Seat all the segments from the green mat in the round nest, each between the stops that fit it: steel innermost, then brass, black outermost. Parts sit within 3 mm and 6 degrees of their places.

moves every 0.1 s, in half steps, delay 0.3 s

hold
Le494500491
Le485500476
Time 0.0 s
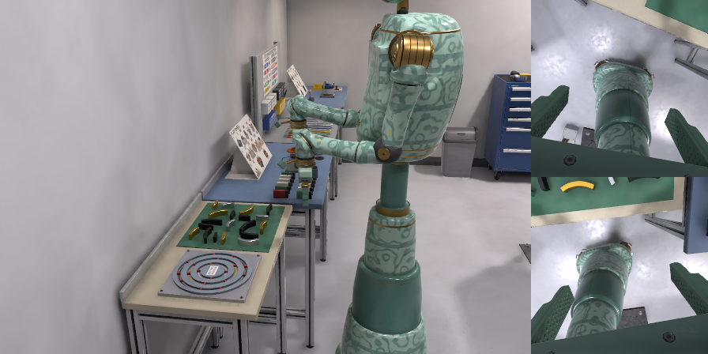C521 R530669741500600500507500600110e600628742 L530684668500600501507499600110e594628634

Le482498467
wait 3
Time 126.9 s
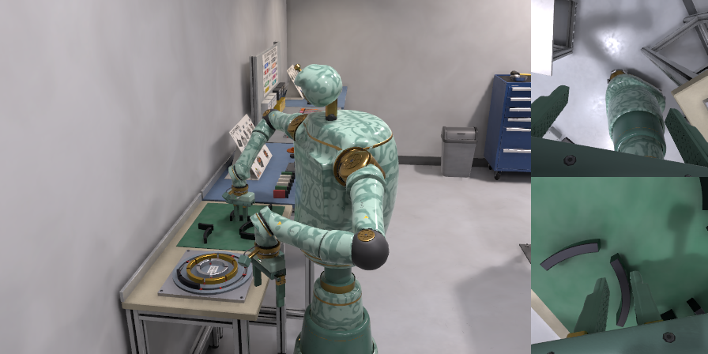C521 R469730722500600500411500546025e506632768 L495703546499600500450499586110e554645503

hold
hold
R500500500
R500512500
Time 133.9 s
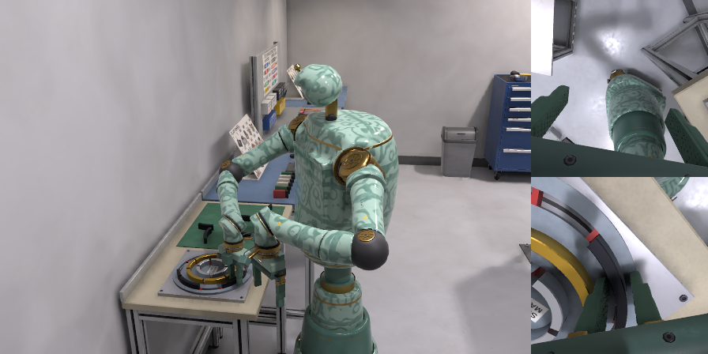C521 R468738618500600500574500432025e463663688 L495703546499600500450499586110e554645503

R503464522500512500500
R505474544500522500500
R507486572500532500500
R510492594500536500500
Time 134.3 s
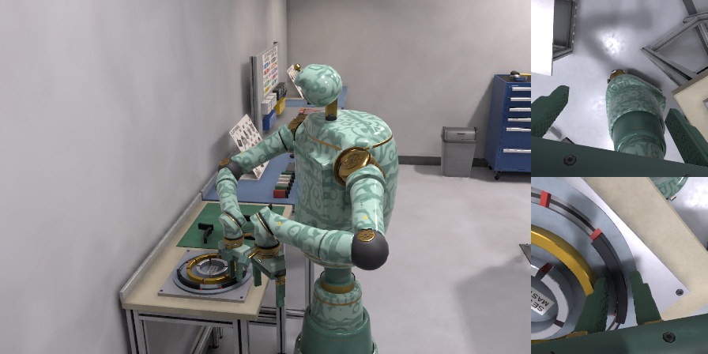C521 R468733619500600500572500431025e461659690 L495703546499600500450499586110e554645503

R511498607502538498500
R512500615502540498500
R513502617500540500500
R513500617500538500500
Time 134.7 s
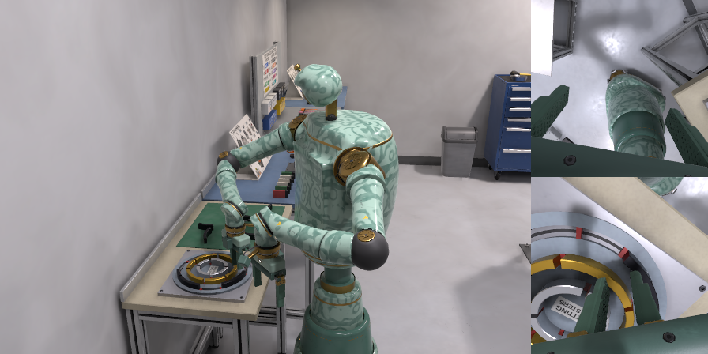C521 R469730632500600500557500418025e460657702 L495703546499600500450499586110e554645503

R515500617502538500500
R515502617502538500500
R512502615502538500500
R512500615500538498500
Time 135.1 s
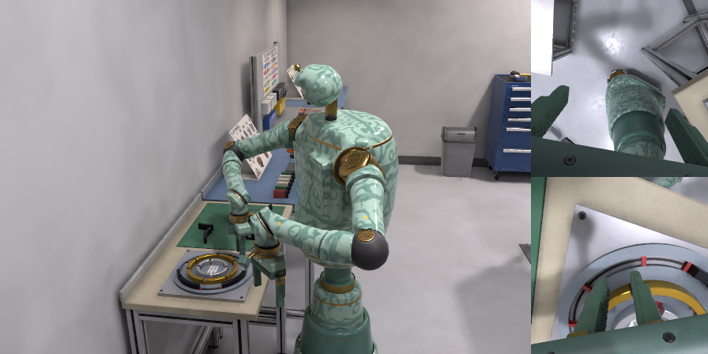C521 R471730656500600499532499405025e466654726 L495703546499600500450499586110e554645503

R512500615500540500500
R512500611502540500500
R510500598502538500500
R508500578500534500500
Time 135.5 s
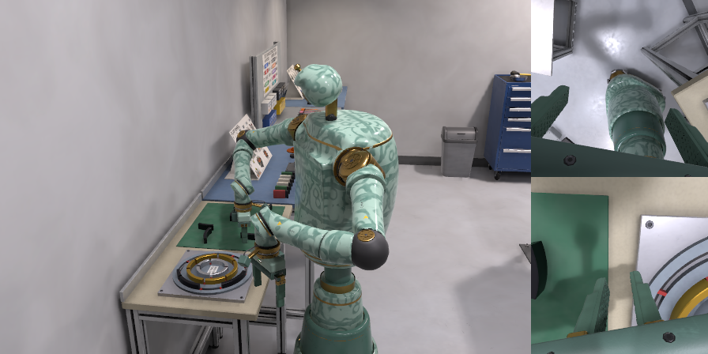C521 R474730680500600499504499400025e479649748 L495703546499600500450499586110e554645503

R505500554500528500500
R504500532502518500500
R502500514502508500500
hold
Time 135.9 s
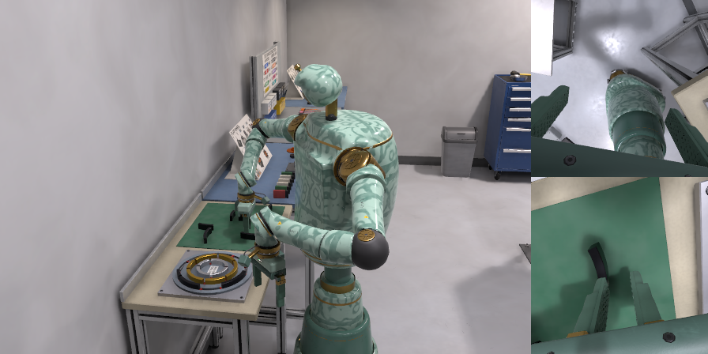C521 R476730701500600499477499403025e494640762 L495703546499600500450499586110e554645503

hold
hold
hold
R504522500500498500500
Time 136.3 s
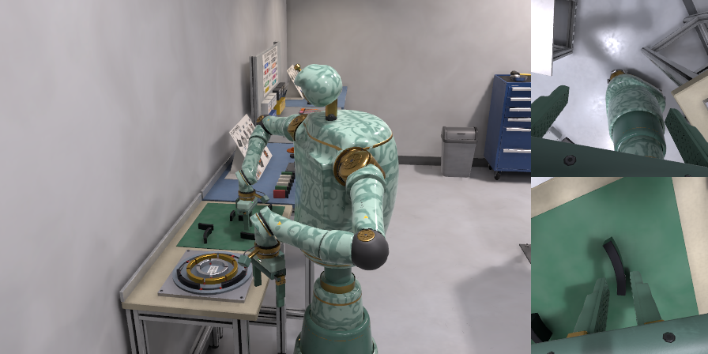C521 R476730705500600500468500405025e497638764 L495703546499600500450499586110e554645503

R508542499500496500500
R508546499
R502536500
R500526500
R500514500500500500475
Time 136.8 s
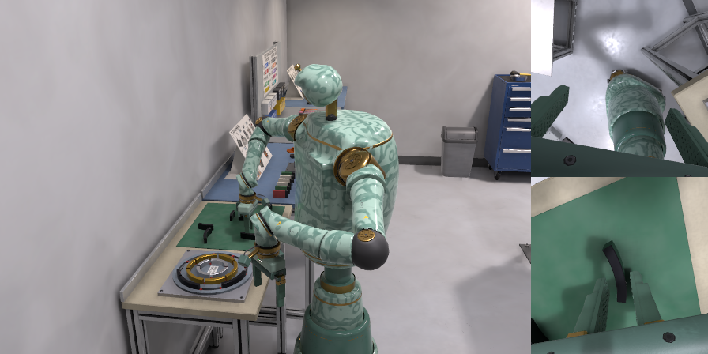C521 R477735705500600500470500405025e496641763 L495703546499600500450499586110e554645503

hold
R502500500
hold
R502496500
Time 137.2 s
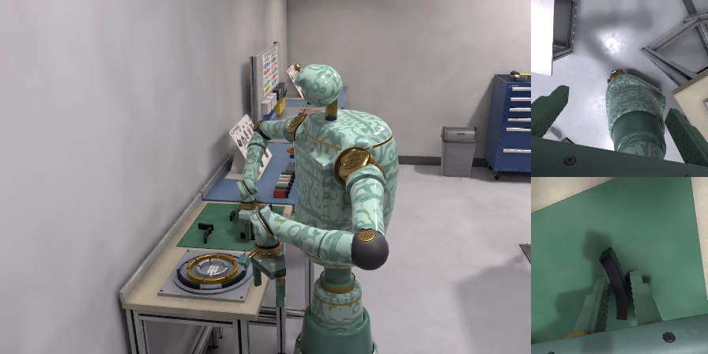C521 R477740705500600500470500405020e494644761 L495703546499600500450499586110e554645503

R502472500
R498448498
R489442489500512500500
R475450477500526500500
R454466457500540500500
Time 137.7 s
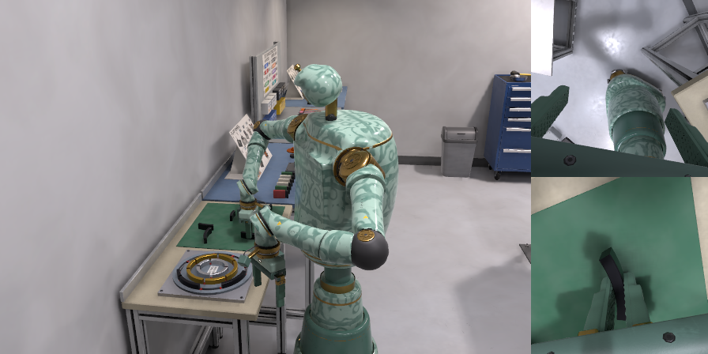C521 R477739705500600500470500405012e495643762 L495703546499600500450499586110e554645503

R438480439500548500500
R427492428500550500500e429524446
R422496425500550500500e426522437
R420498423498552502500e429520428
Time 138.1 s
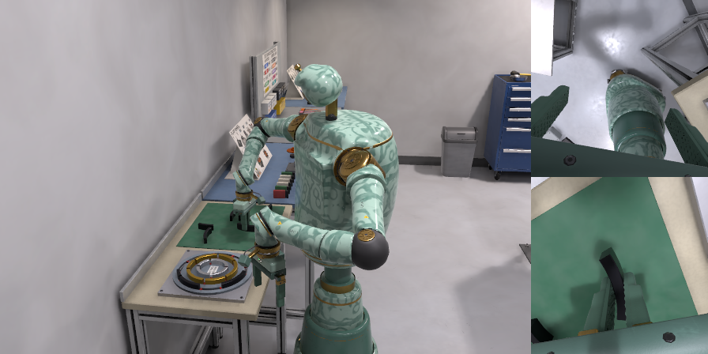C521 R472728700500600500454500411012e493641761 L495703546499600500450499586110e554645503

R420498421498552502500
R420496421500552502500
R420496421500552500500
R420496423498552502500
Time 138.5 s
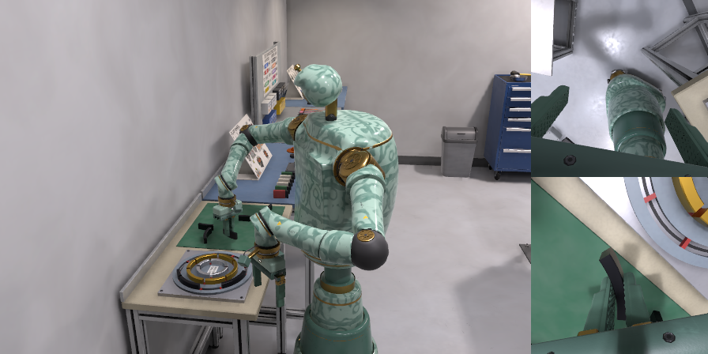C521 R454728683500600500422500438012e475647744 L495703546499600500450500586110e553645503

R420498423498552502500
R420496423500552502500
R422496425500550502500
R429498432498550502500
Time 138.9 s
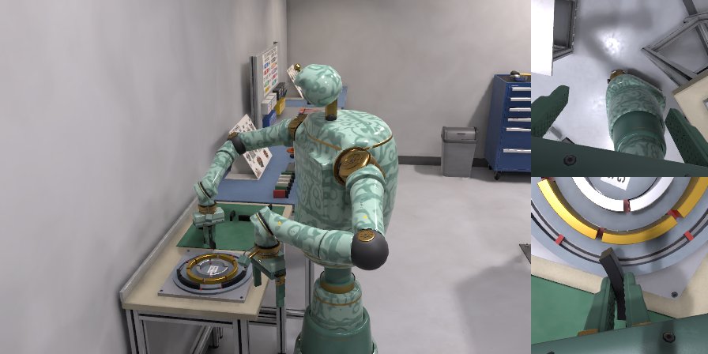C521 R439728668501600500406501467012e466649731 L495703546499600500450500586110e553645503

R441500443498550502500
R459508461500540502500
R475518477500528502500
R487530492500514502500
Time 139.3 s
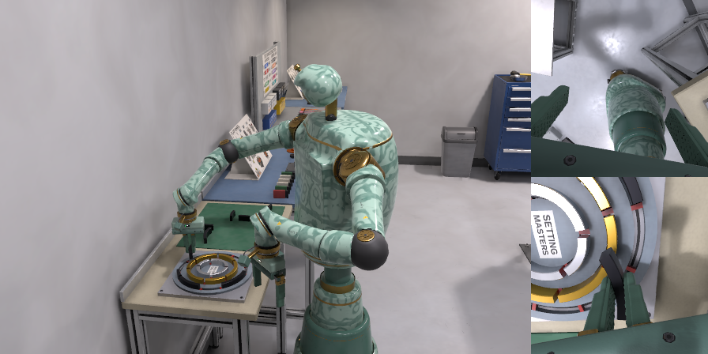C521 R423728652501600500400501504012e459650711 L495703546499600500450500586110e553645503

R496536499
R500526502
hold
hold
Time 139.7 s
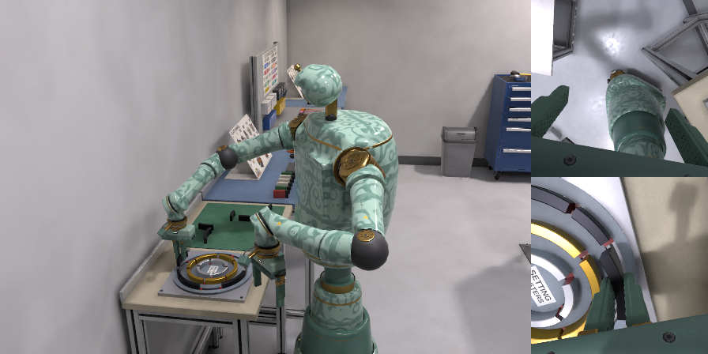C521 R417731646500600500403500526012e458653700 L495703546499600500450499586110e554645503

hold
R500500502500502500500
R500504502
R500508502
R502510502
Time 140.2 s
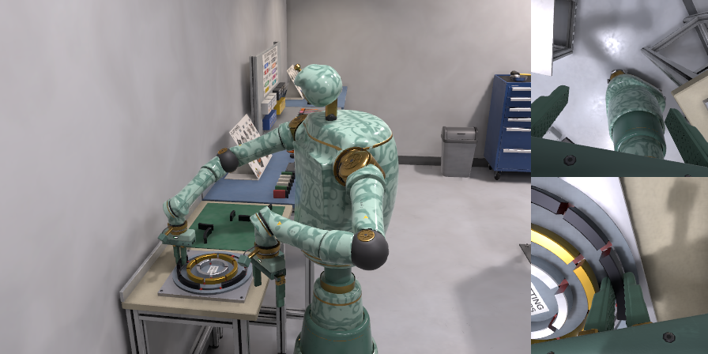C521 R417735646500600500403500525012e459655699 L495703546499600500450499586110e554645503

R502510502
R500512502
hold
hold
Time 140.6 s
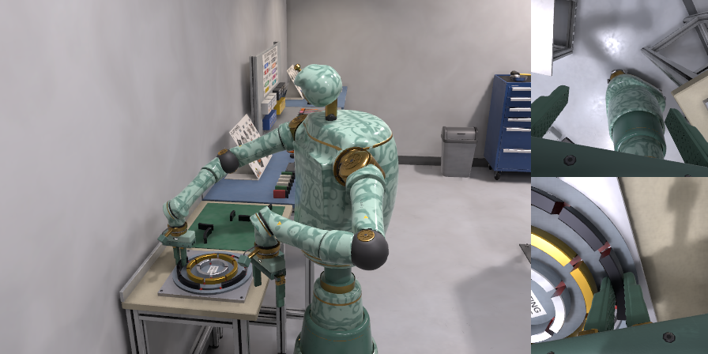C521 R417737646500600500404500526012e459656699 L495703546499600500450499586110e554645503

R500500500500500500500
hold
hold
R500500500500500500513
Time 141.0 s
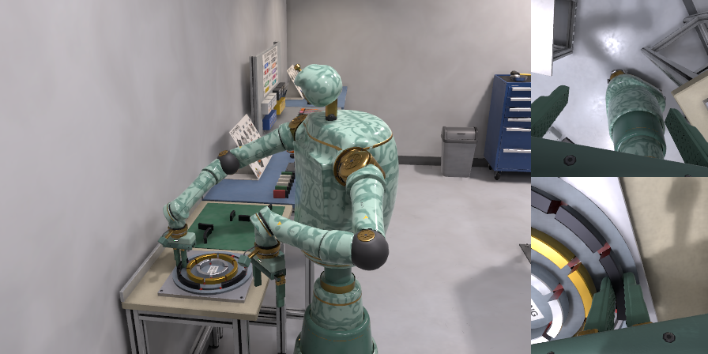C521 R417738647500600500404500526012e460657698 L495703546499600500450499586110e554645503

hold
R502500500
hold
R502496500
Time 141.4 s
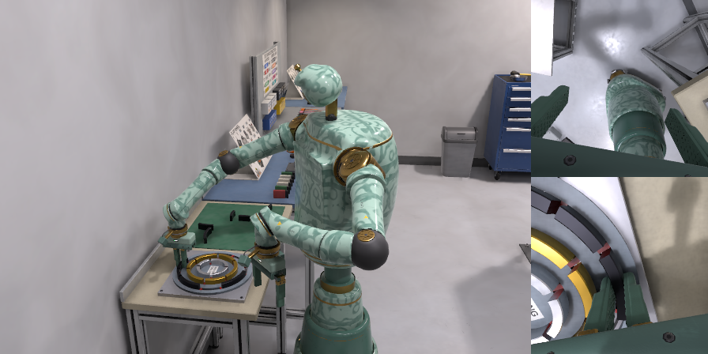C521 R417738647501600500404500527023e460657698 L495703546499600500450499586110e554645503

R500478500
R500462504
R504460516500498500500
R508468531
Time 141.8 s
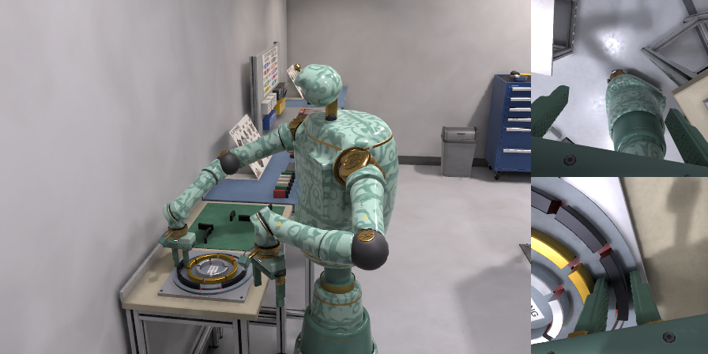C521 R417738646501600500404501527025e459656699 L495703546499600500450499586110e554645503

R513480555500496500500e501480558
R517492574500494500500
R521498588500494500500
R522500596500494498500
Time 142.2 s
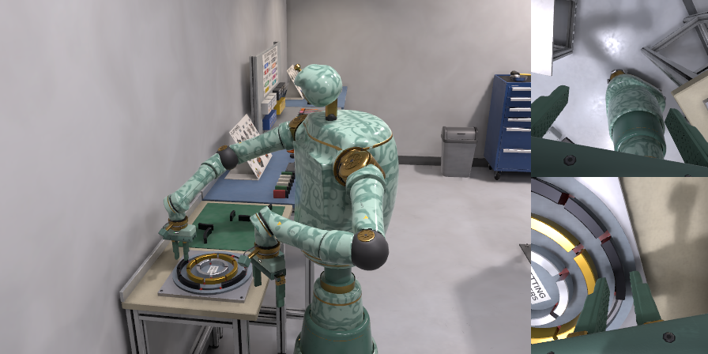C521 R417731650500600500403500526025e459653704 L495703546499600500450499586110e554645503

R522498598500494498500
R524500598500494500500
R524500598500492500500
R522500598
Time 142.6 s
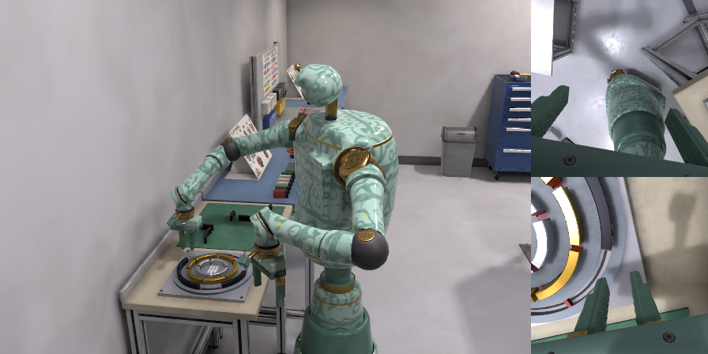C521 R422730670500600500402500521025e464649726 L495703546499600500450499586110e554645503

R522500598500494498500
R524500596502494498500
R521500586500494500500
R517502572500494500500
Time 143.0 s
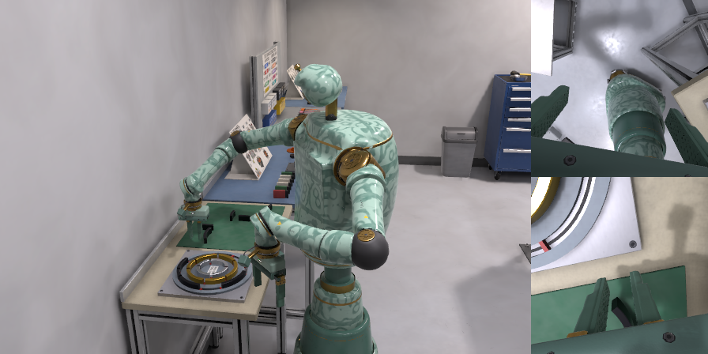C521 R426730687500600500401500517025e470648738 L495703546499600500450499586110e554645503

R512502551500494500500
R508502531
R504502516
hold
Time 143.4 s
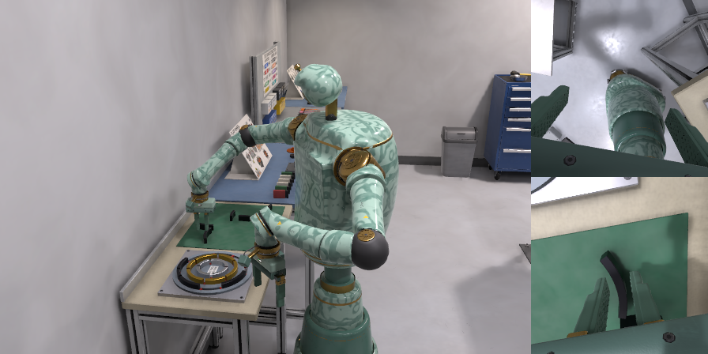C521 R430730706500600500401500512025e479645750 L495703546499600500450499586110e554645503

R500498500
hold
hold
hold
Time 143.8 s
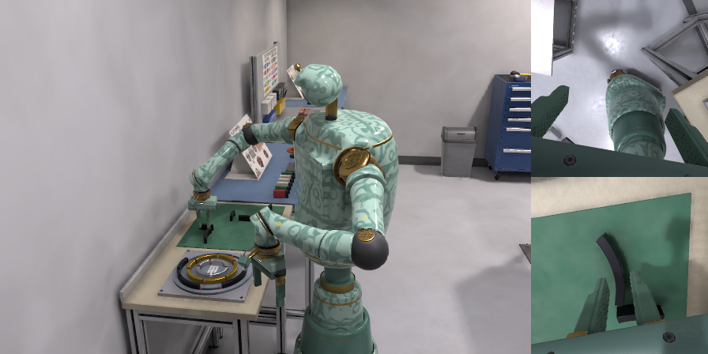C521 R431730710500600500401500511025e481644752 L495703546499600500450499586110e554645503

R502520500500498500500
R504540500
R504546500500498500500
R502538498
R500524500
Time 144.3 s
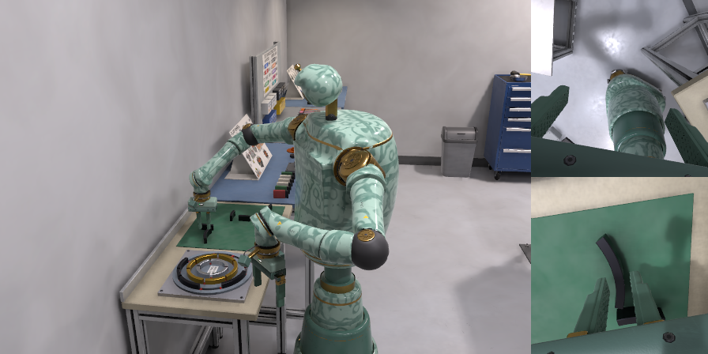C521 R431733710500600500400500510025e481645751 L495703546499600500450499586110e554645503

R502514500500500500475
hold
hold
hold
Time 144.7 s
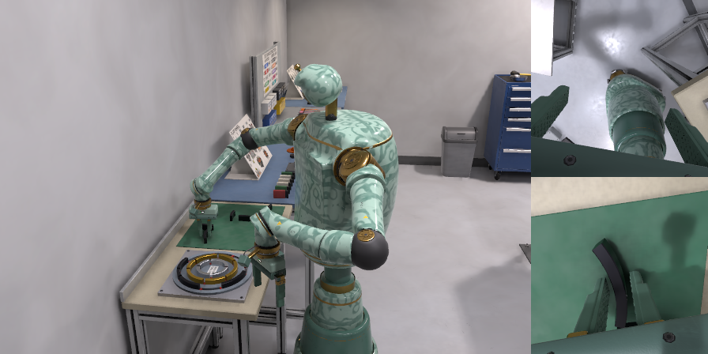C521 R431740710500600500400500509025e480649749 L495703546499600500450499586110e554645503

R500496500
R500472500e501482508
R500446498500502500500e502468514
R500440486500512500500
R500448470500526500500
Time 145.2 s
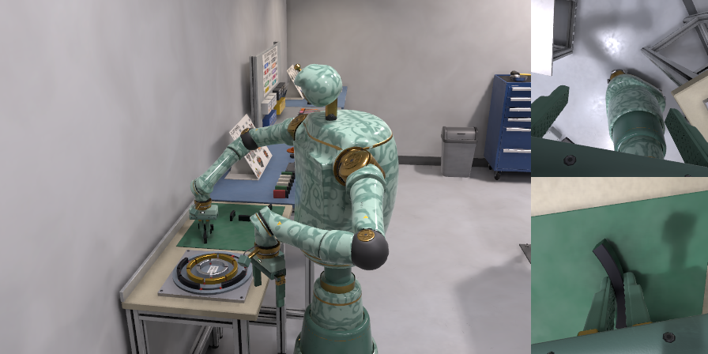C521 R432740710501600500400501509012e480649749 L495703546499600500450499586110e554645503

R499464444500540500500
R498478422500548500500
R498490405500550500500
R500496399500552500500
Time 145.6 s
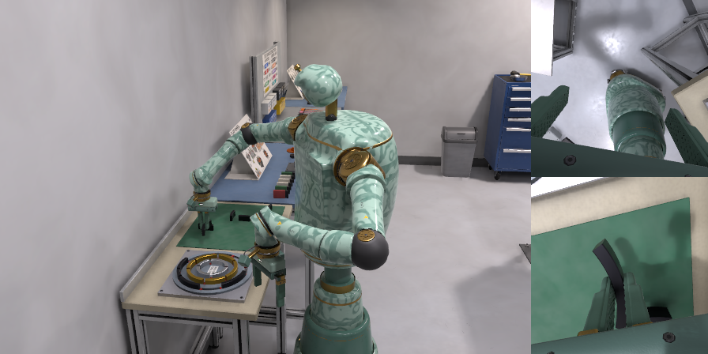C521 R431729705500600500402500522012e480644751 L495703546499600500450499586110e554646503

R499498397500552500500
R500496399498552500500
R501496409498552500500
R501498423500550500500
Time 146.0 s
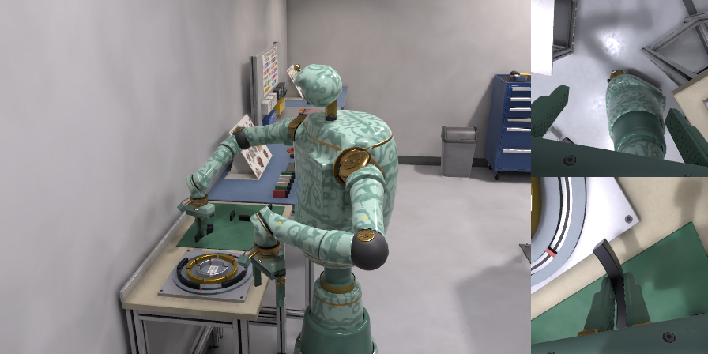C521 R431728683500600500420500560012e470646738 L495703546499600500450500586110e553646503

R499508446500540500500
R500518466498528500500
R502530486498516500500
R501534496
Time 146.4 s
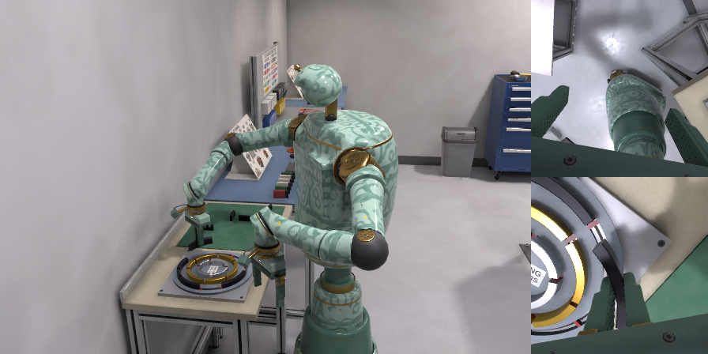C521 R431728667500600501445500584012e464648726 L495703546499600500450499586110e553645503

R502524500
hold
R500498502
hold
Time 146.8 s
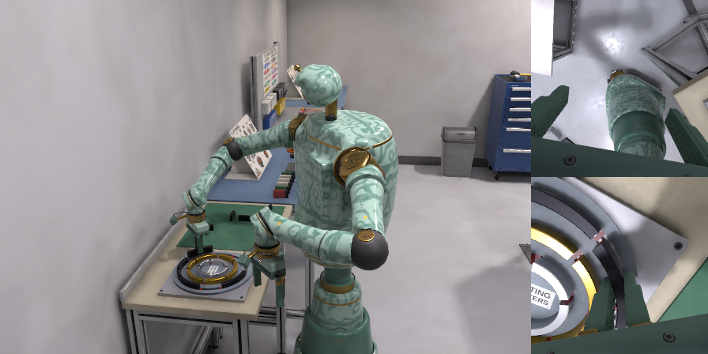C521 R431734665500600500451500587012e464651724 L495703546499600500450499586110e554646503

hold
R500500500
R500504500502500500500
R500508500
R500510502
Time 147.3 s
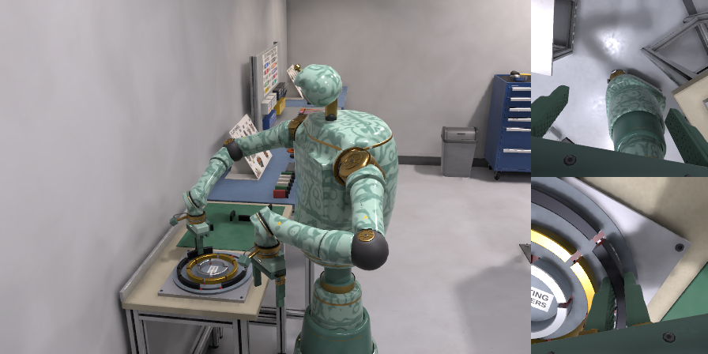C521 R431735665500600500451500587012e464652724 L495703546499600500450499586110e554645503

R500510500
R500510500
R500506500
hold
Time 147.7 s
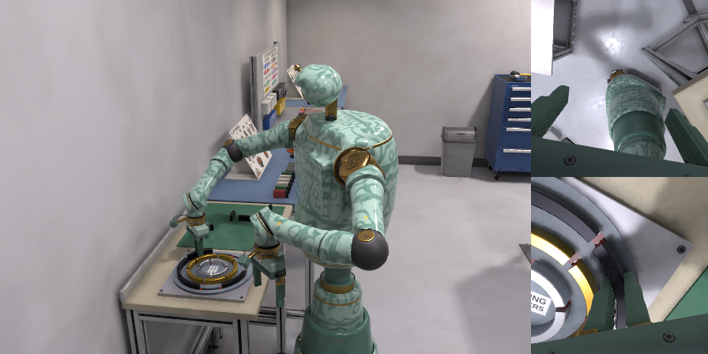C521 R431737665500600500451500587012e464653723 L495703546499600500450499586110e554645503

hold
R500498500
hold
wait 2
R500500500500500500513
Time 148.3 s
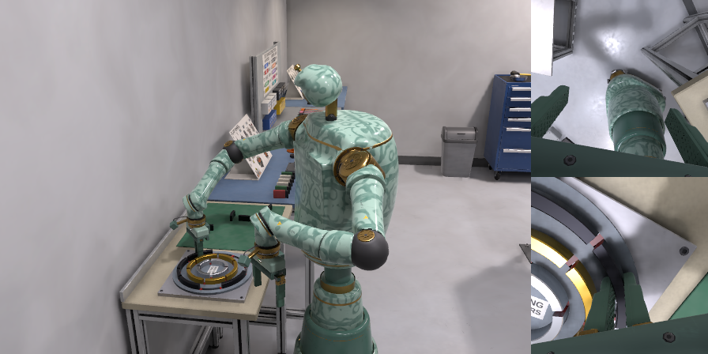C521 R431738665500600501451500587012e464654722 L495703546499600500450499586110e554646503

hold
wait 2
R502492500
R502474502
R501462508500504500500
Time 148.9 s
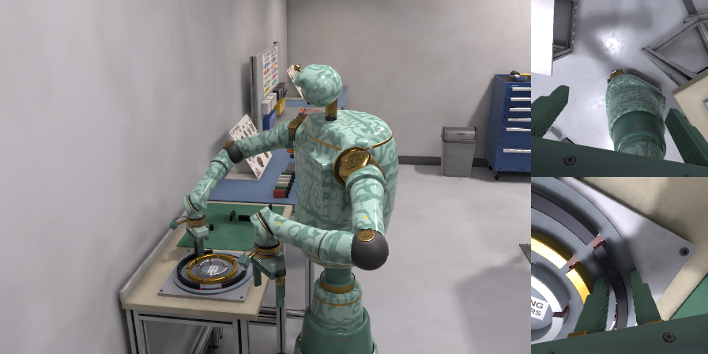C521 R431738665500600501451500587025e464654722 L495703546499600500450499586110e554646503

R500464520500510500500
R501474538500518500500
R500484563500526500500
R498492581500530500500
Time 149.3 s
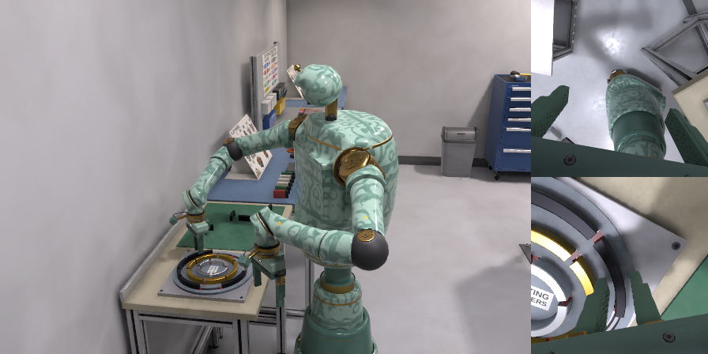C521 R431733666500600501453500588025e464652724 L495703546499600500450499586110e554646503

R500498595500530500500
R498500599500532500500
R498500601500532500500
R498498601500532500500
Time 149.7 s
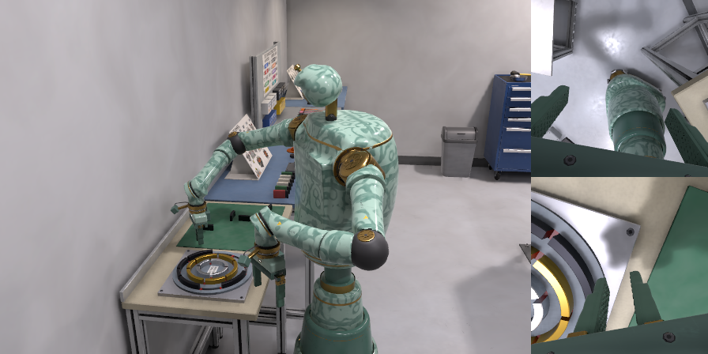C521 R430730679500600500470500595025e467648733 L495703546499600500450499586110e554646503

R501500603500530500500
R498500601500530500500
R498500601500532500500
R498500597500532500500
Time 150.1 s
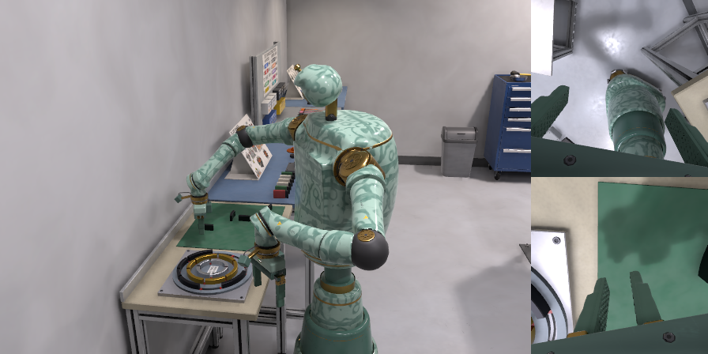C521 R430730701500600500493500600025e476645746 L495703546499600500450499586110e554645503

R499500587500530500500
R498500569500528500500
R500500546500522500500
R501500526500514500500
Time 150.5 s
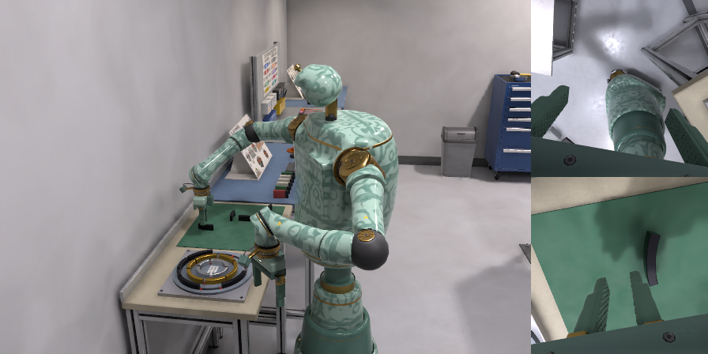C521 R429730721500600500515500599025e484642754 L495703546499600500450499586110e554645503

R501500510
R500500502500502500500
hold
hold
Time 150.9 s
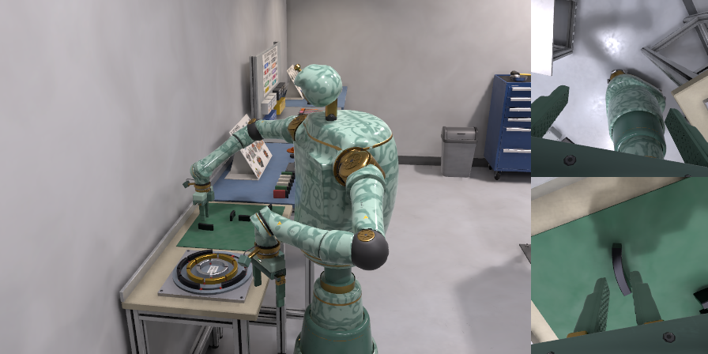C521 R429730730500600500529500596025e487641757 L495703546499600500450499586110e554645503

R500498500
R500500500
R500516500
R500538498500502500500
R500546498
R502540498
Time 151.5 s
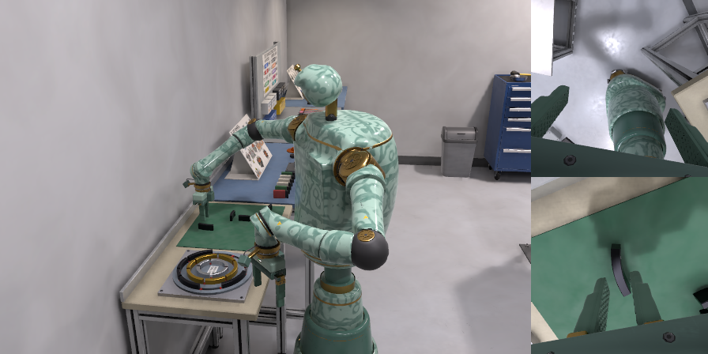C521 R429730730500600500529500596025e487641757 L495703546499600500450499586110e554646503

R502526500e491506491
R502516502500500502475
R500506500
hold
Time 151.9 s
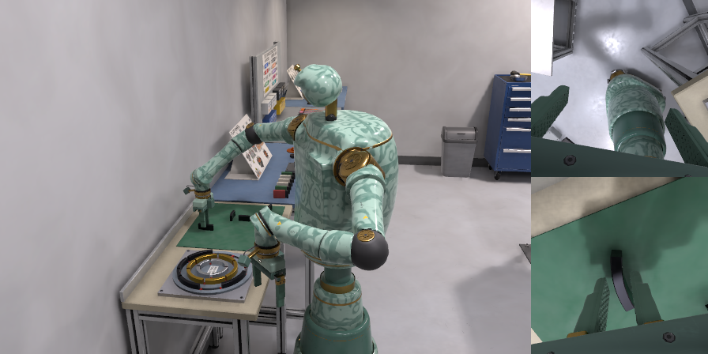C521 R429739730500600500530500595025e485645755 L495703546499600500450499586110e554646503

hold
R500500500
R500478500
R500450500500498500500
R501438494500486500500
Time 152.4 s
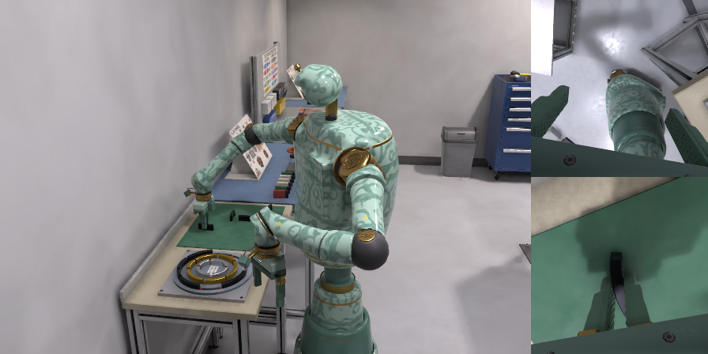C521 R429741730500600500530500595012e484645754 L495703546499600500450499586110e554645503

R506446487500472500500
R511462476500454500500
R514478464500442498500
R517490458502434498500
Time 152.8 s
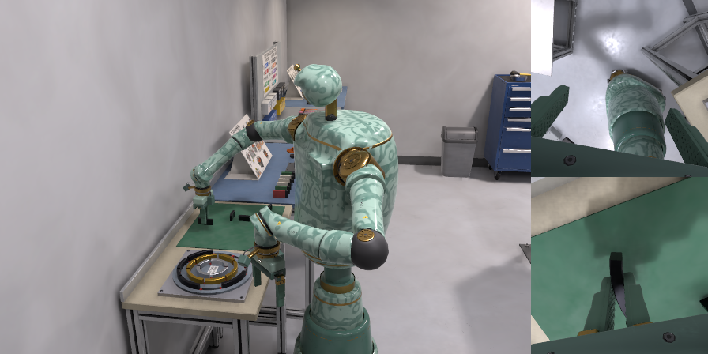C521 R429733729500600500526500596012e486641757 L495703546499600500450499586110e554645503

R518496453502434500500
R520498451500434500500
R520498451500434500500
R520498451500434500500
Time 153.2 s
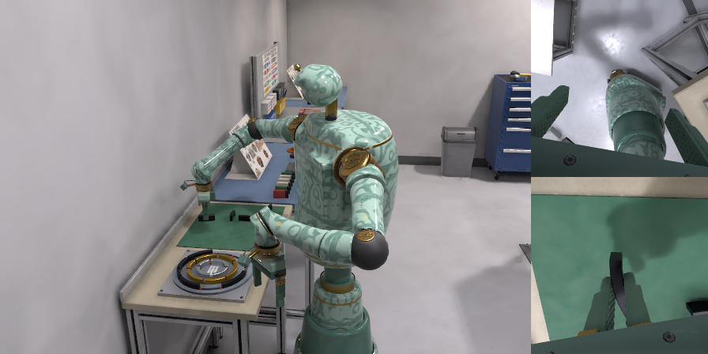C521 R432727723500600500487500599012e487640757 L495703546499600500450499586110e554645503

R520498451500434500500
R520498451500434500500e484502488
R520500449500434500500
R518498451500434500500
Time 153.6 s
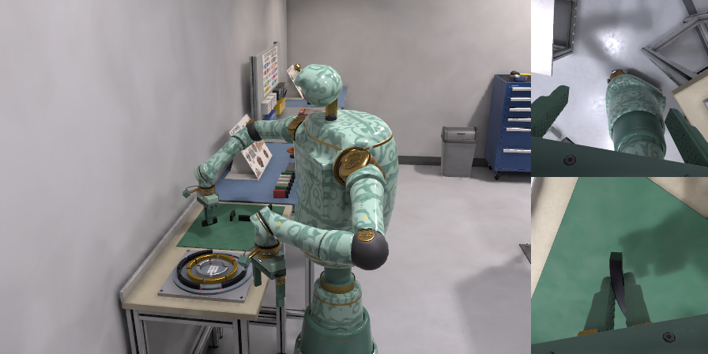C521 R437727711500600500437500578012e485642755 L495703546499600500450499586110e554645503

R520498451500434498500
R520498451500436500500
R520500451500436500500
R520500451500434500500
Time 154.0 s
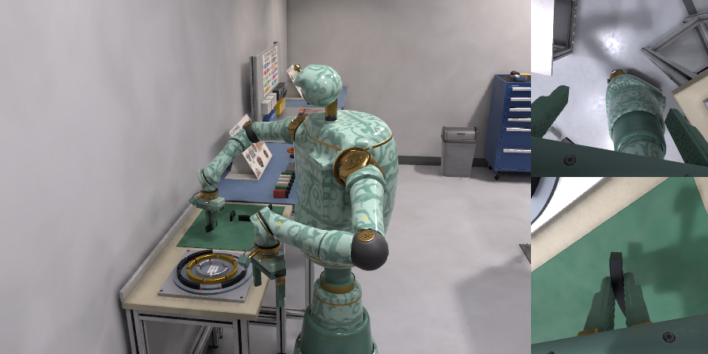C521 R440727702500600500411500545012e482643753 L495703546499600500450499586110e554646502

R520498451500434500500
R520498451500434500500
R520498451500434500500
R518498451500434500500
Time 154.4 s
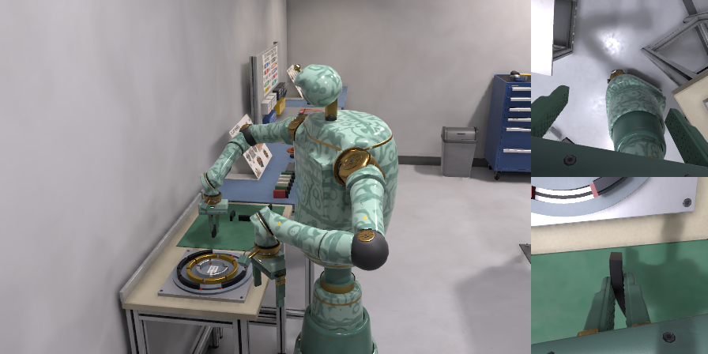C521 R444728692500600500400500499012e479645749 L495703546499600500450499586110e554646502

R518498451500434500500
R520498451500434500500e478506468
R520498451500434500500e478504468
R517498456500434500500
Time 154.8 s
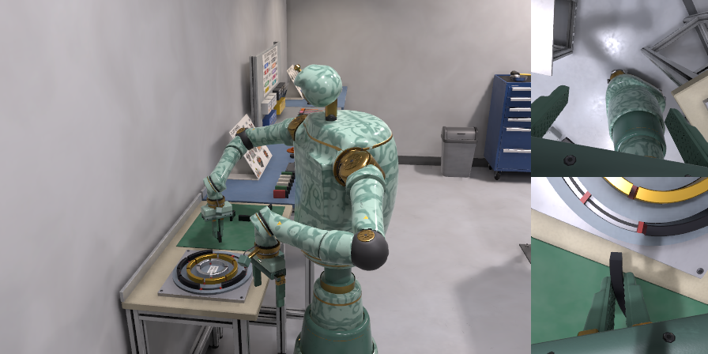C521 R449727680500600500415500447012e474648743 L495703546499600500450499586110e554646502

R515500462500436500500
R511506472500448500500
R508516483498462500500
R505528491498478500500
